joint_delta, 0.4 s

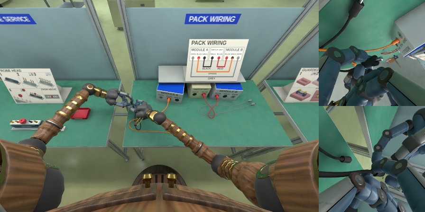R joints 55 18 -104 104 16 -32 39, 616 202 112, 58 72 -39, 66 -14 73, 0, tips 0 35 114, 12 0 178, 0 -8 139, -11 0 178. L joints 73 52 -93 90 104 -69 -163, 642 230 129, 6 -81 -59, 99 13 -8, 0, tips 0 -35 115, 25 0 179, 0 8 139, -25 0 179. Torso joints 495. Base. Head 0 56. Camera 107 3 878, 56 0 -83, 0 -100 0

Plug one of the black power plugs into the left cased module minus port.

R523500481512492490504500t500499507i486500492m500493489r514500492 L525532496517522495615500t500501506i499500500m500508488r499500500 B500500500
